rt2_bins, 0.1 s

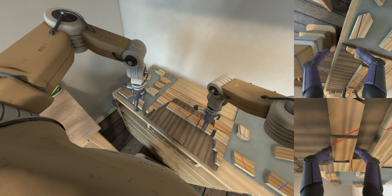R 454 -176 42, -5 -20 -98, 97 -26 0, 51, tips 0 -34 146, 0 34 146. L 372 218 130, 0 0 -100, 99 11 0, 68, tips 0 43 146, 0 -42 146. Base. Camera 87 34 604, 57 27 -78, 43 -90 0

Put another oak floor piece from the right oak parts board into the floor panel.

0 129 129 127 128 128 128 182 128 128 128 128 128 128 128 128 128 128 128 128 117 128 128 128 128 128 128 128 128 128
